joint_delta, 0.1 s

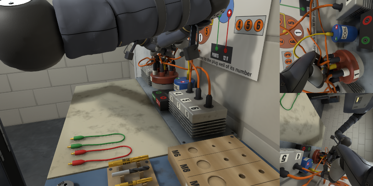R joints 59 45 -51 72 122 -83 -139, 594 -192 210, 49 58 -65, -76 65 0, 12, tips 17 28 106, 17 66 108, 6 44 74, -10 40 66, -21 39 60. L joints 49 5 -59 86 -8 -87 10, 632 28 144, 37 60 -71, -86 51 -1, 0, tips 15 -42 105, 19 -55 108, 6 -45 63, -10 -43 56, -22 -42 51. Torso joints 785. Base. Camera 372 -721 321, 18 91 -37, 98 -21 -6

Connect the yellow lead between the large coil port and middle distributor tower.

R502498500495500498499501t500499500i500500500m500500499r500500500l500500500 L491500493494505503503500t506482486i506523483m500500499r499499500l500500500 T499 B500500500
